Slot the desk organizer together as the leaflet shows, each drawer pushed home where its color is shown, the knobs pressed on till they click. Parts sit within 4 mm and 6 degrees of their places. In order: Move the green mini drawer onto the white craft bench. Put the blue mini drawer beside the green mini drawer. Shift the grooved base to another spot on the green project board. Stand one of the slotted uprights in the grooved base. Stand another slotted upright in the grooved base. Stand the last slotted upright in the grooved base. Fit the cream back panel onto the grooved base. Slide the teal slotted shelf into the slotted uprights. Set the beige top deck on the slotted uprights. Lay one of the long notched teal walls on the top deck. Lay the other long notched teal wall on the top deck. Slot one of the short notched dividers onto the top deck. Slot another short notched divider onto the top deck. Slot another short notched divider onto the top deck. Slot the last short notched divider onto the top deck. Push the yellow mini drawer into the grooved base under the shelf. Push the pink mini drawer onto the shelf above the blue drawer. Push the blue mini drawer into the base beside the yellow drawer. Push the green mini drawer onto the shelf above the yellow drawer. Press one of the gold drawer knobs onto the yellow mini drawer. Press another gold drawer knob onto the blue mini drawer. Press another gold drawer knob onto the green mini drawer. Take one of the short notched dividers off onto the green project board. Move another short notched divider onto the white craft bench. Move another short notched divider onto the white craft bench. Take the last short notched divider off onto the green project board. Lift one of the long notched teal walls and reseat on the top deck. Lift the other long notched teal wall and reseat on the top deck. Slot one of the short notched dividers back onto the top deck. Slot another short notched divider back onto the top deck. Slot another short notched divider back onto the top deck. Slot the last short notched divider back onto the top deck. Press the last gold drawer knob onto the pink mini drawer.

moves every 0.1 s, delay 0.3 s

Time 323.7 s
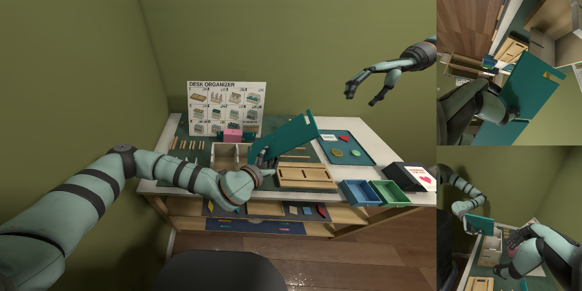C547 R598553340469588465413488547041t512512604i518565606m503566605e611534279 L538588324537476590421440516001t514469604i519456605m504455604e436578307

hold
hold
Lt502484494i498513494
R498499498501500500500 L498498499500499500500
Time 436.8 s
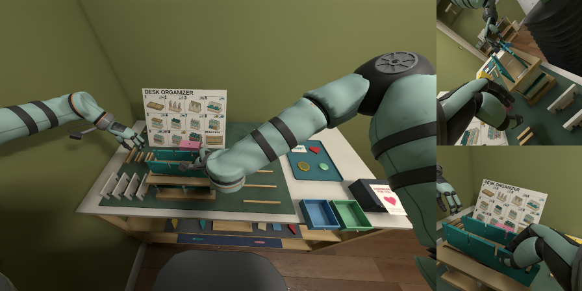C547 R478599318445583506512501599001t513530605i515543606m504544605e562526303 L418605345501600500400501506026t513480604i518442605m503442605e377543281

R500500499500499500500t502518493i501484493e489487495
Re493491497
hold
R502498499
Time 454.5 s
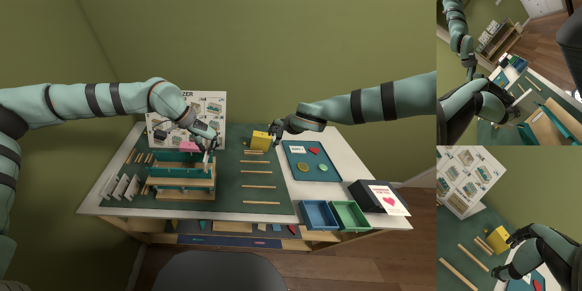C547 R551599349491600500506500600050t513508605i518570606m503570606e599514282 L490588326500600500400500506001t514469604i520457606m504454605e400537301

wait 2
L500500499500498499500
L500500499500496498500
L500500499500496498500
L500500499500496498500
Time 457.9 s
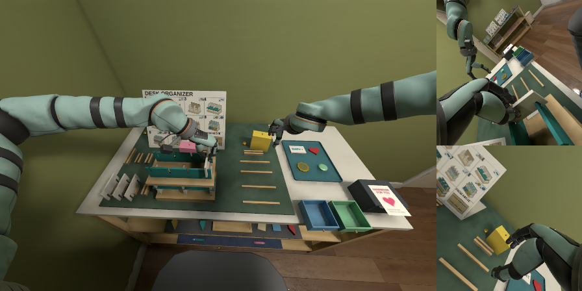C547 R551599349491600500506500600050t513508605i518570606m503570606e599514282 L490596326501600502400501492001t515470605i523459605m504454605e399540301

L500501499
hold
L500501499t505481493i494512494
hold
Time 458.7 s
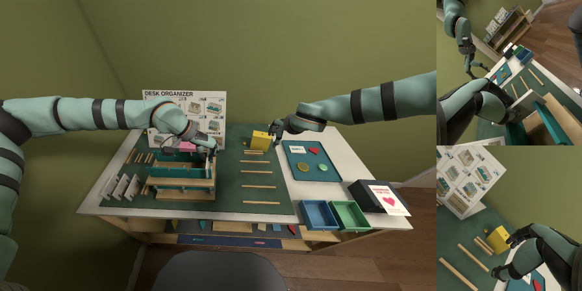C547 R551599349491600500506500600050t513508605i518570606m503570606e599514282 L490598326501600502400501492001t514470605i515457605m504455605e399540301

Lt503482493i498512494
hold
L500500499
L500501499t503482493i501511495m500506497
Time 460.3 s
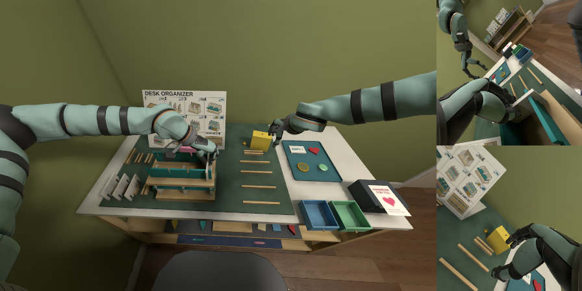C547 R551599349491600500506500600050t513508605i518570606m503570606e599514282 L490603326502600502400502491001t515470605i523458605m504454605e399543301

L499502498
L500499499
hold
hold
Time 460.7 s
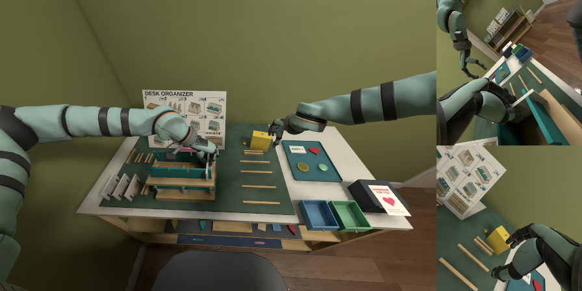C547 R551599349491600501506500600050t513508605i518570606m503570606e599514282 L490604326502600502400502491001t515470605i523458605m504455604e399544301

hold
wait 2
Lt502482493m500505498
L499499499t501491497i495507497m500502499
Lt500501500i500499500m500499500
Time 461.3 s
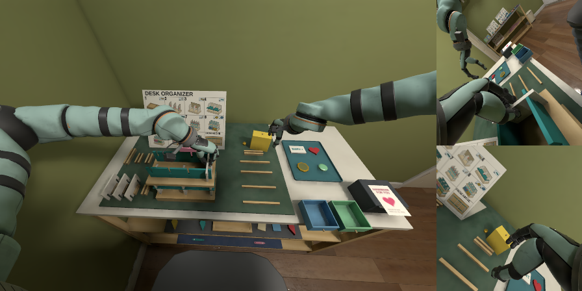C547 R551599349491600500506500600050t513508605i518570606m503570606e599514283 L490604326502600502400502491001t515470605i523458605m504455604e399544301

Li501499500
Lt500501500i502499500m500498500
Lt500502500i501498500m500498500
Lt500503500i501495500m500496500
Lt499507499i500487500m500491500
Li497487500m500491500
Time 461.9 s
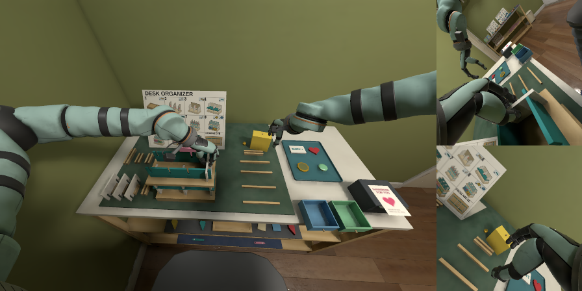C547 R551599349491600500506500600050t513508605i518570606m503570606e599514282 L490604326502600502400502491005t515472605i523456605m504453605e398544301

Lt499504500m499493501
Lt499502500i496496500
Li497499500
hold
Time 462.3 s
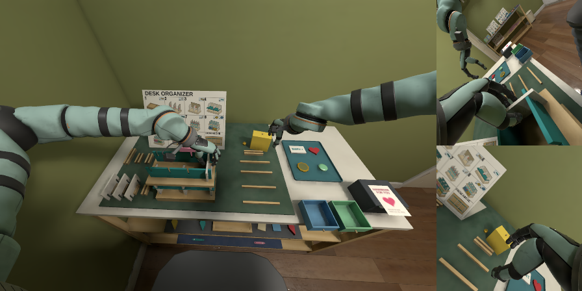C547 R551599349491600500506500600050t513508605i518570606m503570606e599514282 L490604326502600502400502491022t514478604i522444605m504444605e398544301

hold
Li499500500
L500496499
L500492499
L499487499
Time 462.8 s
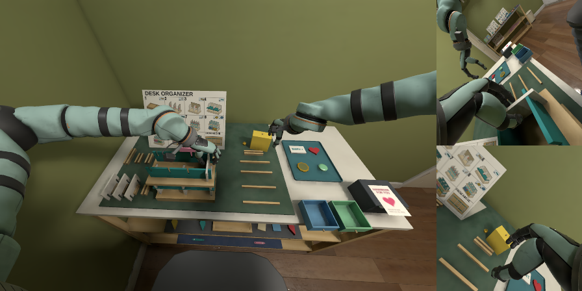C547 R551599349491600500506500600050t513508605i518570606m503570606e599514282 L490604326502600502400502491025t513479604i518442605m503442605e398544301

L496483499
L490479498500501500500
L484478498
L474481498500501500500
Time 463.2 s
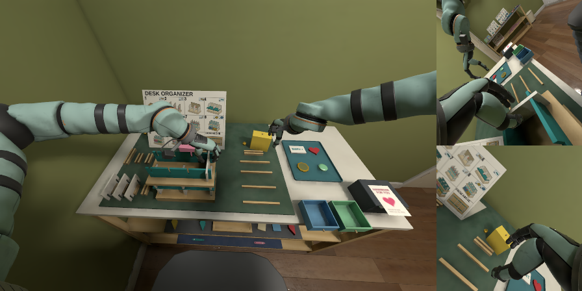C547 R551599349491600500506500600050t513508605i518570606m503570606e599514282 L489600327502600502400502491025t513480604i518442605m503442605e398543301

L466486498500502500500
L459492497500503501500
L455497497499503501500
L454500496499503501500
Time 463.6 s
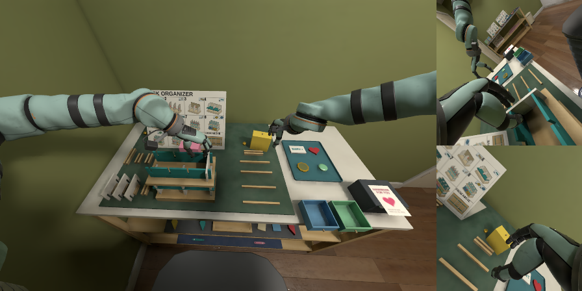C547 R551599349491600500506500600050t513508605i518570606m503570606e598514282 L480592326503600503400503493025t513480604i518442605m503442605e392539296

L454501496499503501500
L453500496499503501500
L452499496
L453499497500502501500
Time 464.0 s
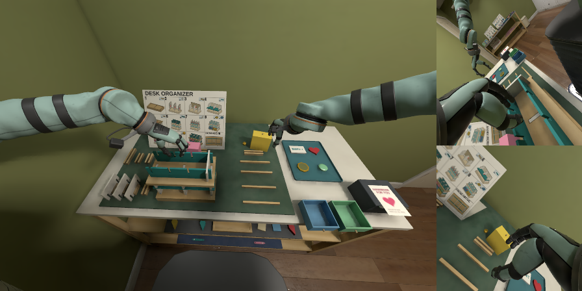C547 R551599349491600500506500600050t513508605i518570606m503570606e599514282 L461591326502600502400502497025t513480604i518442605m503442605e381538284

L453500497499503501500
L452501498499503501500
L453501498499503501500
L456504497500503501500
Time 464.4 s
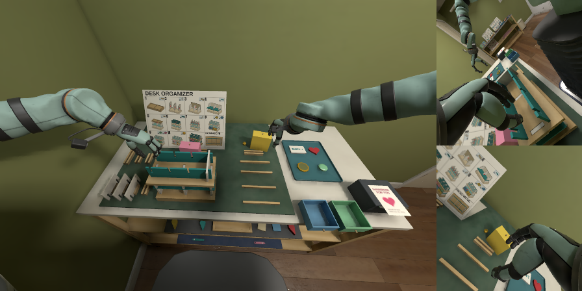C547 R552599349491600500506500600050t513508605i518570606m503570606e599514283 L440591325502600502400502501025t513480604i518442605m503442605e372536272

L460510497500502501500
L466519498499501501500
L473528499499501501500
L482536499500501501500
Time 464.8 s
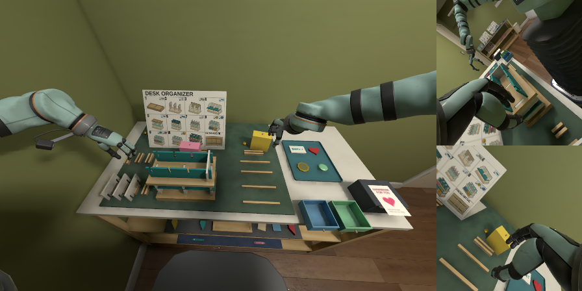C547 R552599349491600500506500600050t513508605i518570606m503570606e599514283 L420593325502600501400502505025t513480604i518442605m503442605e369535263

L489542499e501512509
L493544499
L495542499
L497538499
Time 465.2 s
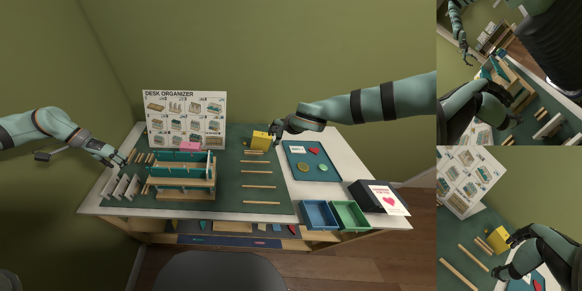C547 R552599349491600500506500600050t513508605i518570606m503570606e599514283 L410607325501600500400501507025t513480604i518442605m503442605e368538262

L499532499
L501522498
L502513498
L501505499
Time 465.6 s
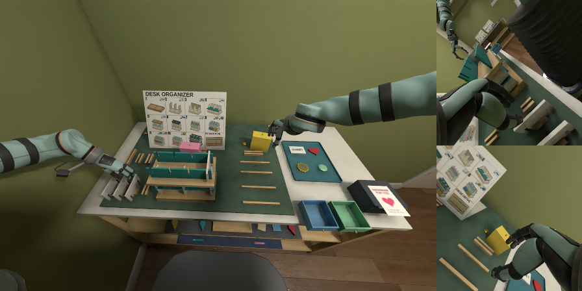C547 R552600349491600501506500600050t513508605i518570606m503570606e599514283 L407626325501600500400501507025t513480604i518442605m503442605e369546267

L501500499
hold
hold
hold
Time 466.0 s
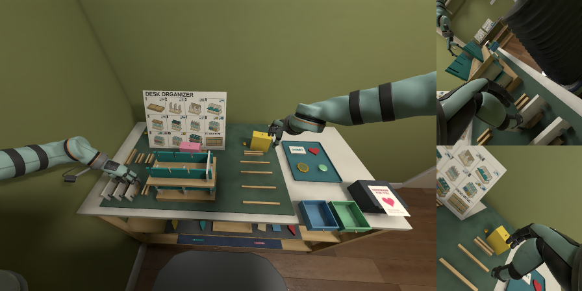C547 R552600349491600500506500600050t513508605i518570606m503570606e599514283 L407632325501600501400501507025t513480604i518442605m503442605e370550269

hold
hold
L502497500
hold
L501498499
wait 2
L501502499
L501506499
L501509498
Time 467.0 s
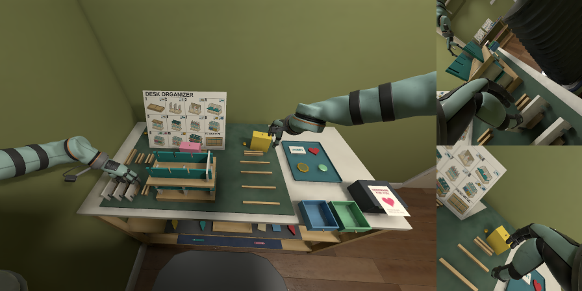C547 R552600349491600500506500600050t513508605i518570606m503570606e599514283 L408632325501600501400501507025t513480604i518442605m503442605e370550269

L501510498
L501511499
L501510500
L500508499
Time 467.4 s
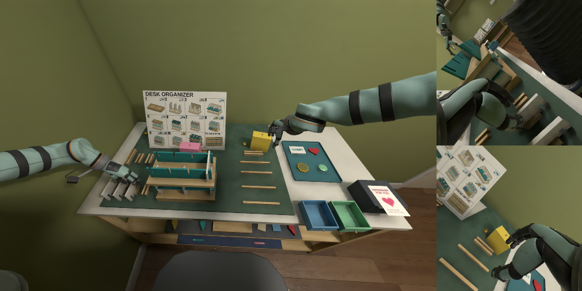C547 R552600349491600500506500600050t513508605i518570606m503570606e599514283 L408635325501600500400501507025t513480604i518442605m503442605e370552270

L501506498
L501503499
hold
L501498499
